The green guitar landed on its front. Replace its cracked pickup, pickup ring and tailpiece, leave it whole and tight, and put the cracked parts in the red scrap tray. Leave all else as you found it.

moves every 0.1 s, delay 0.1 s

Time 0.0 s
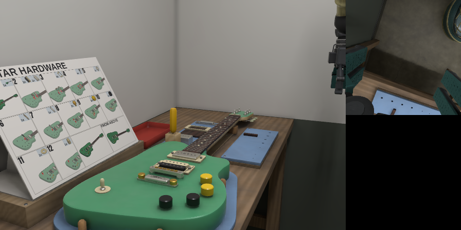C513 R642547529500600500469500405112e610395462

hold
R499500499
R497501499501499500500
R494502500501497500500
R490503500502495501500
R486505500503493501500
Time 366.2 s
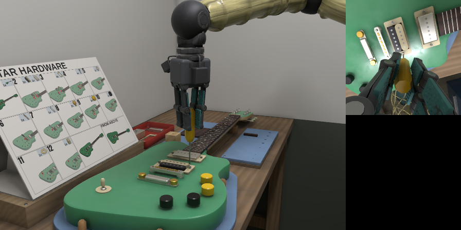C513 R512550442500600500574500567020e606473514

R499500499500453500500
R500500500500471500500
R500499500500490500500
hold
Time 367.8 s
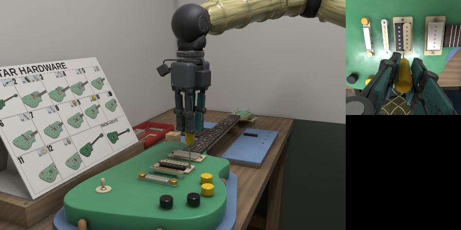C513 R512552441500600500581500559020e606473514

R501501499500552500500e501490496
R501501498501551500500e499490495
R500501499500552499500
R500501499500552499500e499489495
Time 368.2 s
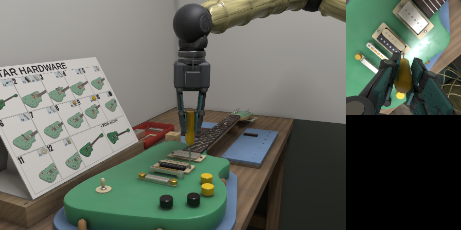C513 R513552441499600500599501484020e606468512

R501501499500552500500
R501501499500552500500e500488495
R500501500499552500500
R499501500499551499500e498488493
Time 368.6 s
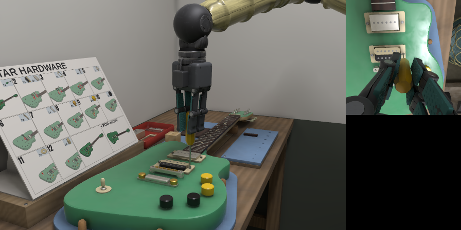C513 R513552441499600500558501419020e607462510

R499501499500552499500
R500502498500552500500e498486491
R500502498500551500500e499488493
R500502498500551500500
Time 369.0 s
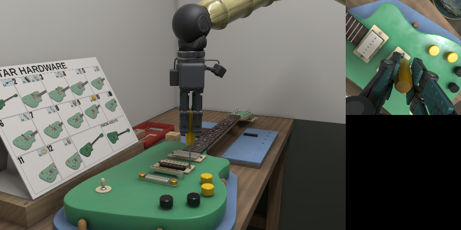C513 R513552441500600501484501401020e606456506

R500502499499552500500e500485491
R501501499499553500500
R501501499499553500500e500484489
R500501498500553500500e498483487
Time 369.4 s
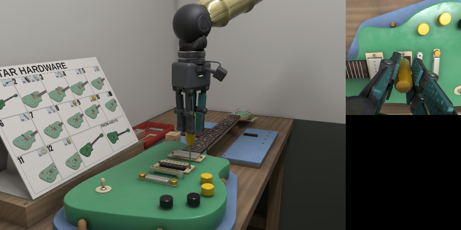C513 R513552441500600500418500443020e606448501

R499501499500554499500
R500501499499554500500e497479482
R500502499500554500500e498480482
R501502499500554500500e497478479
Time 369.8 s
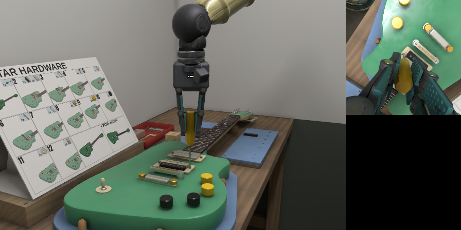C513 R513552441500600500402500522020e606439493

R500502499500556500500e496476476
R500501499500550499500
R500497499500527499500
R500494499500501499500e500489488
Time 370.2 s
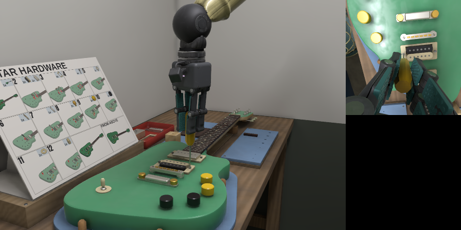C513 R512552441500600500436500577020e605430484

R501494499500477500500e502497498
R501495499500462500500e503510512
R500498500500454500500e503520522
R499500501500449500500e502524525
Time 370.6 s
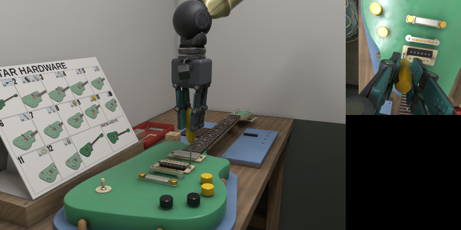C513 R513550441500600500407500537020e606433488

R500500500500446500500e502525524
R501500499500445500500e502525522
R501499499500446500500e502524520
R500500500500447500500
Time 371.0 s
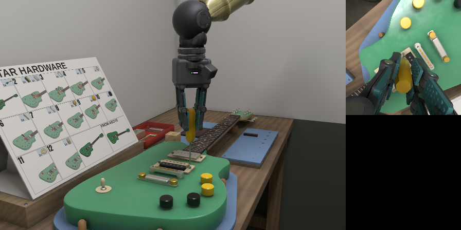C513 R513550441500600500410500457020e607443498

R500501500500447500500e500521515
R500500500500447500500e500522515
R500500500500447500500
R499500500500447500500e499518510
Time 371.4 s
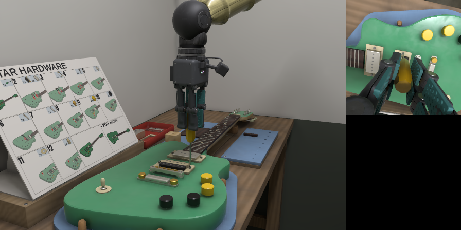C513 R513550441500600500469500405020e607452504

R499500498501448500500e498519510
R500500498501448500500
R500500499500448500500e500515509
R501500500500447500500
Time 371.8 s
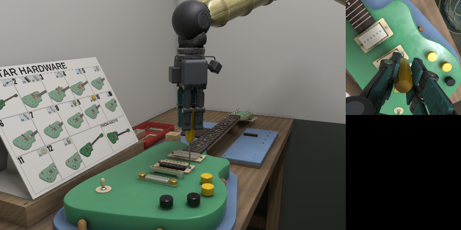C513 R513550441500600501546501411020e606459508

R501500500500447500500e500515507
R501500500500448500500
R500500499500448500500e499515506
R500500499500447500500
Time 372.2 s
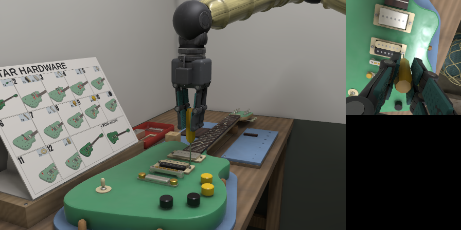C513 R513550441499600500596501471020e607465511

R499500499500449500500e498513505
R500499499500450500500
R500500500500450500500e499512504
R500500500500449500500
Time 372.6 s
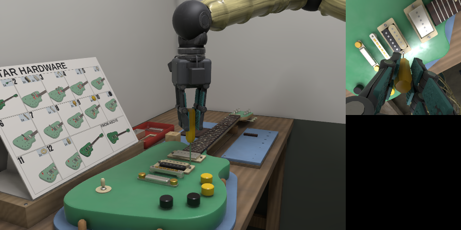C513 R513550441500600500589500546020e606470513

R500500500500449500500e499512504
R500499499500450500500
R500500500500456500500e498509502
R499500500500475500500
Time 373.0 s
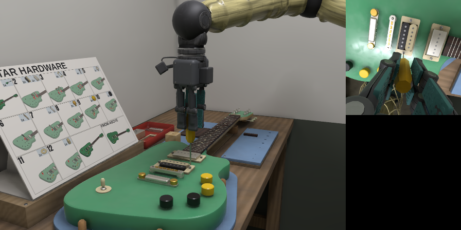C513 R513550441500600500535500594020e606475515

hold
R500499499
hold
hold
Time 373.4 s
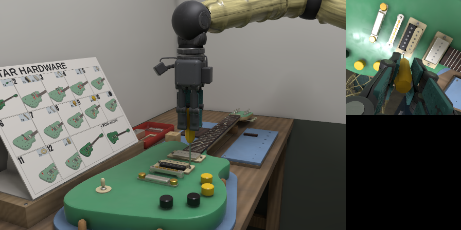C513 R512550441500600500529500596020e606475515

R500502500
R499505500
R499505500
R500504500
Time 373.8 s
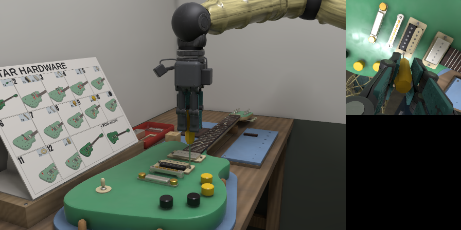C513 R512552441500600500529500596020e605475515

hold
hold
R500502499500499500500
hold
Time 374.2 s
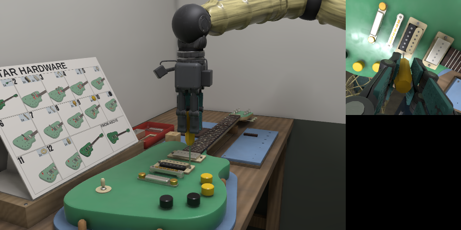C513 R512552441500600500528500596020e606476515

hold
R500501500500522500500e499499499
R500501500500543500500
R501501500500551500500e501491497
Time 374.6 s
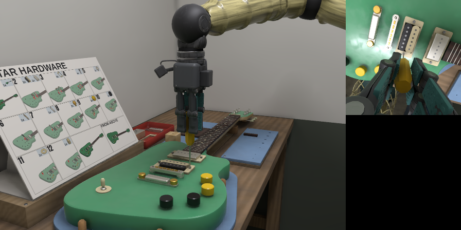C513 R512552441500600500557500582020e606474515

R501501499500551500500
R501501499500550500500e499490495
R500501499500551499500e498491495
R499501499500551499500
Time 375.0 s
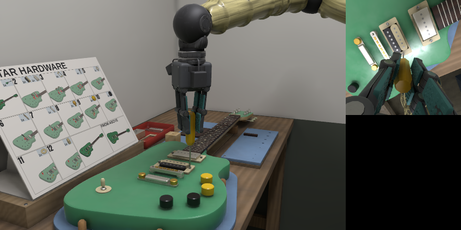C513 R513552441499600500598501519020e606470513

R501501499500551500500e499490495
R501501499500551500500
R501501500499550500500e500490495
R500501499499550499500
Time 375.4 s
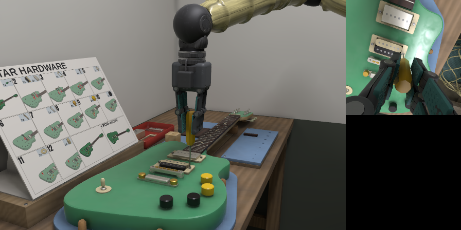C513 R513552441499600500584501445020e607464511

R500501498500551499500e498488493
R501501498500551500500
R500501498500551500500e499487493
R500501499499552500500
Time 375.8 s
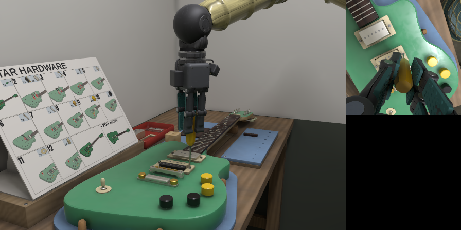C513 R513552441499600501521501402020e606458507

R500501499499552500500e499486491
R500501499499553500500
R500501499499553500500e498484489
R499501498500553499500e497484489
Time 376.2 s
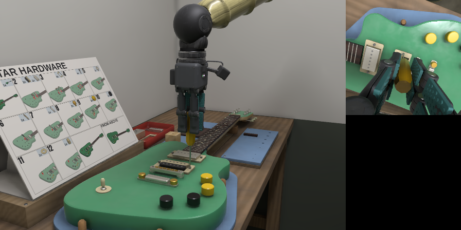C513 R513552441499600500444500417020e606451503

R499501498500553499500
R500501499499553500500e499482486
R501501499500553501500e500482486
R500501499500553500500
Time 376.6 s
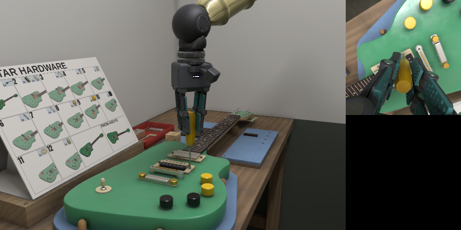C513 R513552441499600501401500483020e606442497

R500501500499554500500e496478479
R500501499500555500500e496478478
R500501499500556500500
R499500499500548499500e495477474
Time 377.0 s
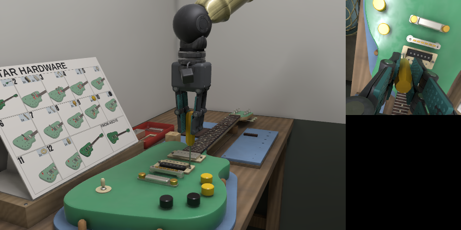C513 R513552441499600500422500562020e605432487

R499497499500524499500e497486483
R500494499500498500500e500490489
R501494499500475500500
R501496500500461500500
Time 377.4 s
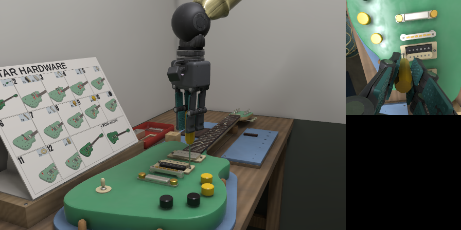C513 R512550441500600500424500565020e605428482

R500500500500453500500e504521524
R500500500500448500500e503525526
R501500500500446500500e502526525
R501499499500445500500e502525523
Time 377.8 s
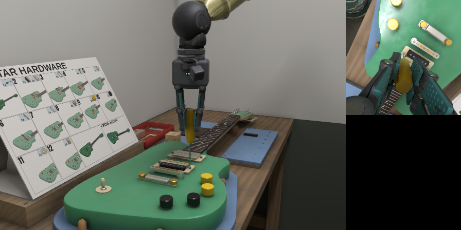C513 R513550441500600500400500495020e606438493

R500499499500446500500e502524520
R500500500500447500500
R500500500500447500500e500521515
R501500500500447500500e500522515
